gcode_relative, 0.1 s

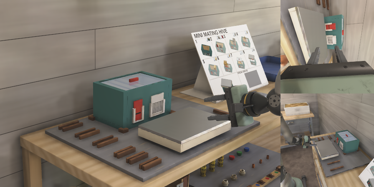R 482 -99 132, 49 -81 -33, 15 -30 94, 44. Base. Camera 1040 998 554, -28 -91 -30, -96 29 3

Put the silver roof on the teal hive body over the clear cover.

G91 G1 X-6.4 Y7.4 Z-17.5 A-3.7 B-1.8 C-0.1 S44.1
